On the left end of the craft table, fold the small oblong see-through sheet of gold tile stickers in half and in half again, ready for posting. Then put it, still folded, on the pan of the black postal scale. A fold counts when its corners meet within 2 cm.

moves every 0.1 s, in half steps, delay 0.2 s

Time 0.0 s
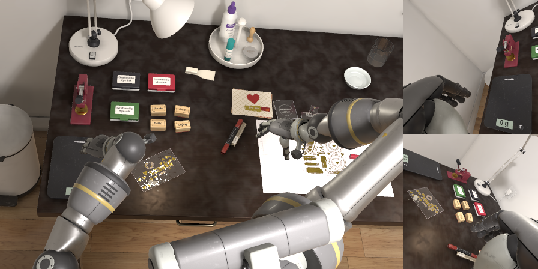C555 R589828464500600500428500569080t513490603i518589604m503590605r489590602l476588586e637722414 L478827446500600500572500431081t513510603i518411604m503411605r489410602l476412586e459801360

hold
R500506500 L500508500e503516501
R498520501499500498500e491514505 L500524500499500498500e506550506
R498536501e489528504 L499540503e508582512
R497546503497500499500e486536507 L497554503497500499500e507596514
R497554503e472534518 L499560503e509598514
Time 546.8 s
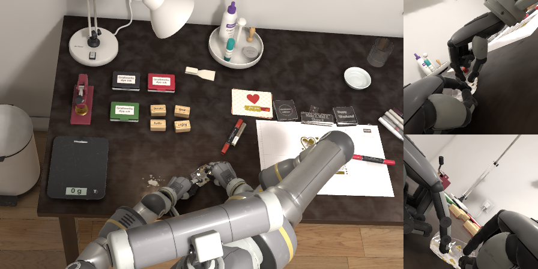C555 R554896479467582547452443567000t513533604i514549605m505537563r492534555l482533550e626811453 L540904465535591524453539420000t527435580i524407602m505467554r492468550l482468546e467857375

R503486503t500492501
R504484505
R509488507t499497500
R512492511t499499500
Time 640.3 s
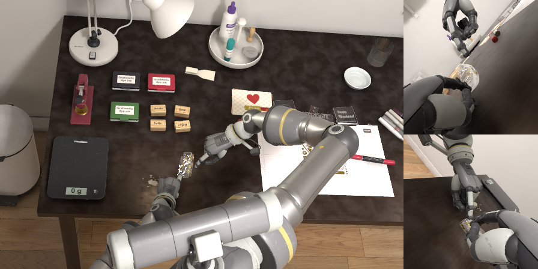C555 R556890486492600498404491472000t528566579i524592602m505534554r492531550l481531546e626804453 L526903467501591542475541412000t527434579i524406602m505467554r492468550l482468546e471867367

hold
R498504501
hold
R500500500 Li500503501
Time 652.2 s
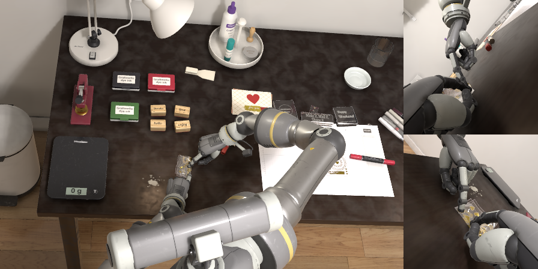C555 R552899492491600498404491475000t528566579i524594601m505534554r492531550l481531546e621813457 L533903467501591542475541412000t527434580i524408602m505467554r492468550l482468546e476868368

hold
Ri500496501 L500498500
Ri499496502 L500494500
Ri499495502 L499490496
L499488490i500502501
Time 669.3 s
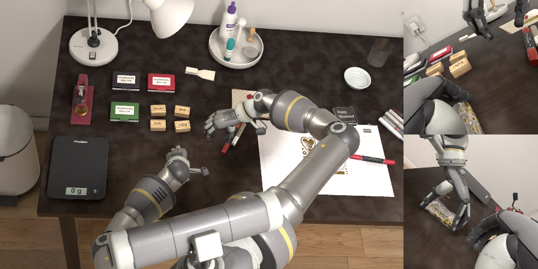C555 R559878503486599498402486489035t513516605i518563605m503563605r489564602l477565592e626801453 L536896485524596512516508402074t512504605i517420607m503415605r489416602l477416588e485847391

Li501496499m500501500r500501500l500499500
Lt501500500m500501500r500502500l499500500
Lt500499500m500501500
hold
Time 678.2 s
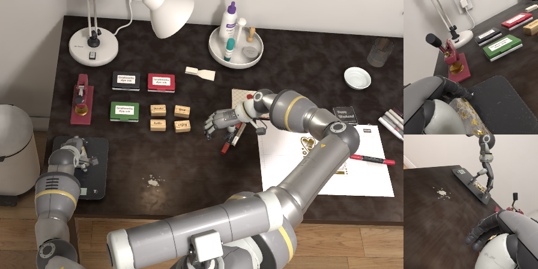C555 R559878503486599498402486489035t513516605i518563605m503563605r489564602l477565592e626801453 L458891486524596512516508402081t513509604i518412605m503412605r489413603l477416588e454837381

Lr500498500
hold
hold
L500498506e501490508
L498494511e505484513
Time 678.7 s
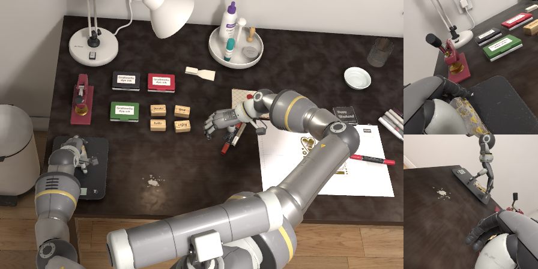C555 R559878503486599498402486489035t513516605i518563605m503563605r489564602l477565592e626801453 L458891486524596512516508402081t512511603i518412605m503411605r489410602l477414587e454837381

L497482510e501482510
L498468505
L499450496
L501436485501500502500
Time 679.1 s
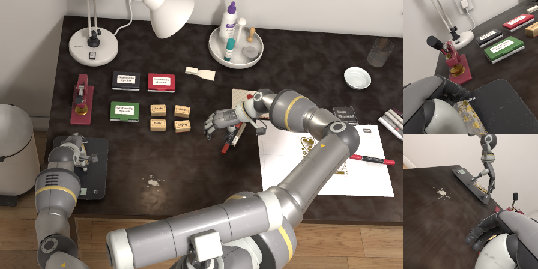C555 R559878503486599498402486489035t513516605i518563605m503563605r489564602l477565592e626801453 L457887488524596512516508402081t512511603i518412605m503411605r489410602l477414587e454833382

L496438459503504509500
L491448433505510515500
L486470414505512515500
L488488405505510513500e434492409
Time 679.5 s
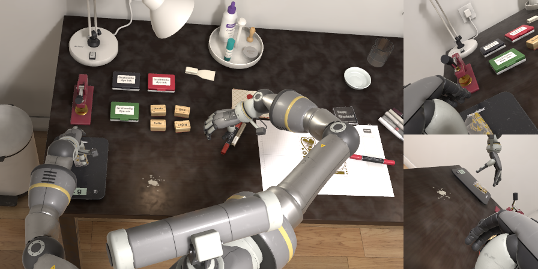C555 R559878503486599498402486489035t513516605i518563605m503563605r489564602l477565592e626801453 L456874479518597514512512401081t512511603i518412605m503411605r489410602l477414587e441828372

L488498400505510513500
L488498407505510513500
L494500441
hold
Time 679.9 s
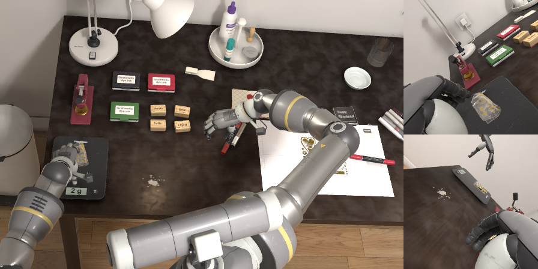C555 R559878502486599498402486489035t513516605i518563605m503563605r489564602l477565592e626801453 L453872458509598517503517402081t512511603i518412605m503411605r489410602l477414587e429828352

hold
L501500502
R502494499t500499500i500501500m500501500r500501500l500501500 L501494496
R520470502t500495500i500504500m500504500r500504500l500505500 L503472480
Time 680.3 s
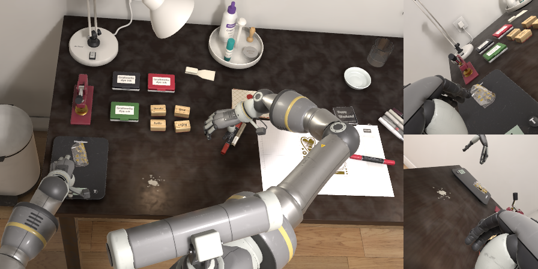C555 R559878503486599498402486489035t513516605i518563605m503563605r489564602l477565592e626801453 L453873456508598517503517401081t512511603i518412605m503411605r489410602l477414587e428828350

R533450503t500492500i500508500m500508500r500507500l500508500 L508450461
R525462500t500490500i500510500m500510500r500510500l501507500 L508438451
R508488499t500491500i500509500m500509500r500509500l501506500 L509444452e482468460
R501502502500500500500 L505466473
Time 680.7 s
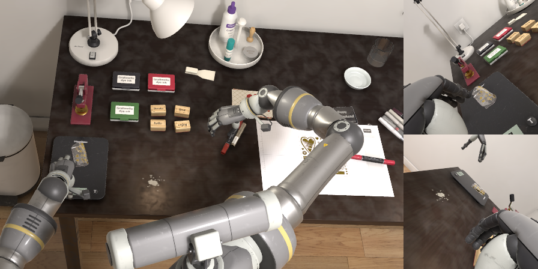C555 R563871503486599498402486489046t513510605i518569605m503569605r489569602l476572592e628795451 L454865450508598517503517402081t512511603i518412605m503411605r489410602l477414587e425824343

Rl500502500
R500500500l500503499
Rl500502499
hold
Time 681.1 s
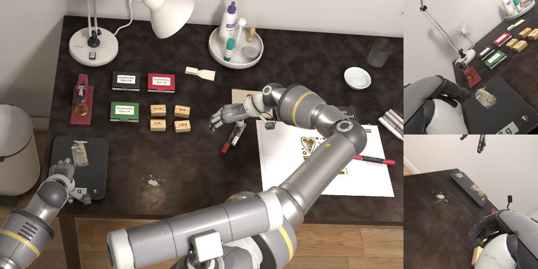C555 R564871503486599498402486489060t513503605i518576605m503576605r489576602l477577591e628795451 L455859444508598517503517401081t512511603i518412605m503411605r489410602l477414587e423821340

hold
hold
Rl499503499
hold
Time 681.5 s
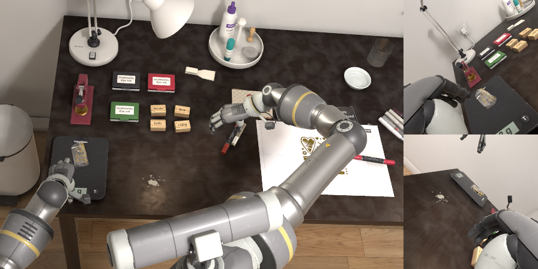C555 R564871503486599498402486489061t512503605i518576605m503576605r489576602l478575592e628795451 L455859445508598517503517401081t512511603i518412605m503411605r489410602l477414587e423821340

hold
hold
hold
hold
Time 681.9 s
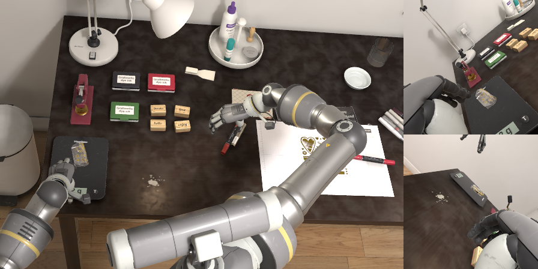C555 R564871503486599498402486489061t512503605i518576605m503576605r489576602l477577591e628795451 L455859445508598517503517401081t512511603i518412605m503411605r489410602l477414587e423821340

hold
hold
hold
hold
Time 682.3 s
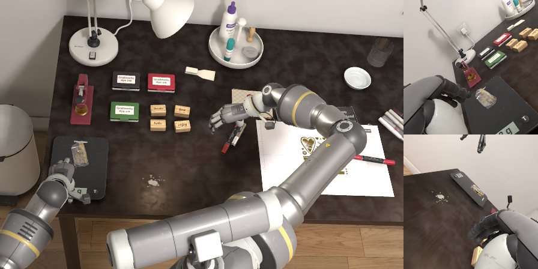C555 R564871503486599498402486489061t512503605i518576605m503576605r489576602l477577591e628795451 L455859445508598517503517401081t512511603i518412605m503411605r489410602l477414587e423821340

done
